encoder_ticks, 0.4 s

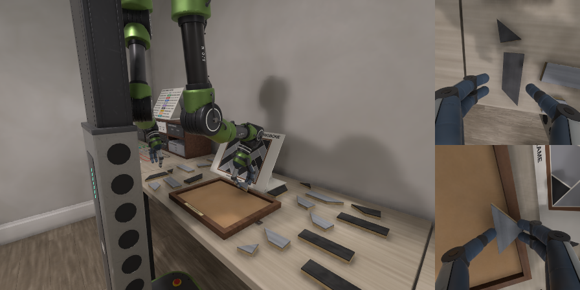R joints -13 -2 84 13 -112 21, 391 -125 861, 13 2 -99, 98 -12 13, 34, tips 0 -26 145, 12 24 147, -12 24 146. L joints 65 -27 109 18 -111 27, 178 354 888, 5 11 -99, 2 -99 -11, 59, tips 0 39 145, 12 -38 146, -12 -38 146. Torso joints 811. Base. Camera -252 -744 1235, 61 77 -21, 78 -62 -1
1896,2028,3001,2197,774,2287,34,0,-26,145,12,24,147,-12,24,146,2785,1742,3290,2250,782,2360,59,0,39,145,12,-38,146,-12,-38,146,811,0,0,2048

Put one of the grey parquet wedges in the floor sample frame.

1768,2048,2981,2134,779,2188,19,0,-18,143,12,16,145,-12,18,145,2785,1742,3290,2251,781,2360,60,0,39,145,12,-38,147,-12,-38,147,811,0,0,2048
